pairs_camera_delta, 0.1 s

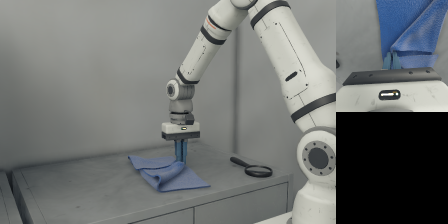R 41 153 1063, 1 99 14, -94 6 -33, 4. Camera 337, -1 -99 -14

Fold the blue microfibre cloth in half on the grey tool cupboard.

position x=+4 y=+4 z=+3 rotation rx=+0.0 ry=+0.0 rz=-0.1 grip=+1
